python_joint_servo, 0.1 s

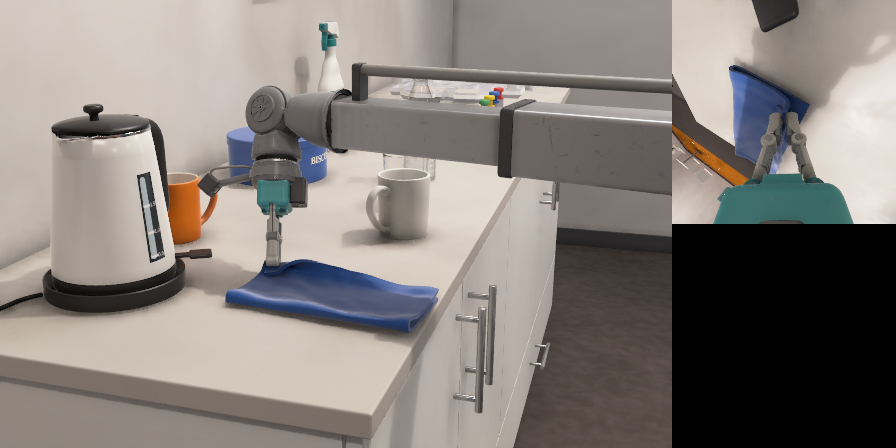R joints 58 229 212 24 -102 -25, 585 -701 33, 22 39 -89, -44 -77 -45, 4. Torso joints 587. Camera 962 282 396, -41 -86 -29, -90 43 -1
arm.servo_j([1.007, 0.229, 0.212, 0.417, -1.786, -0.442])
arm.gripper.move(0.004)
torso.move(0.587)

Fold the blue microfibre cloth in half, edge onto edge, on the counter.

arm.gripper.move(0.030)
torso.move(0.588)
